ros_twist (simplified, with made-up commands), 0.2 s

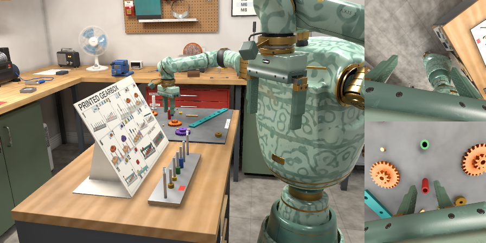R 286 -590 50, 0 0 -100, 22 -98 0, 37. L 486 305 295, 0 0 -100, 0 -100 0, 110. Base. Camera 932 771 490, -44 -84 -31, -88 47 -3

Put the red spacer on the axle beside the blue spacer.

right_twist: {linear: {x: -0.003, y: -0.003, z: -0.022}, angular: {x: 0.00, y: 0.00, z: 0.00}}
right_gripper: {position: 0.037}
left_twist: {linear: {x: 0.000, y: 0.000, z: 0.000}, angular: {x: 0.00, y: 0.00, z: 0.00}}
left_gripper: {position: 0.110}
cmd_vel: {linear: {x: 0.000, y: 0.000}, angular: {z: 0.00}}
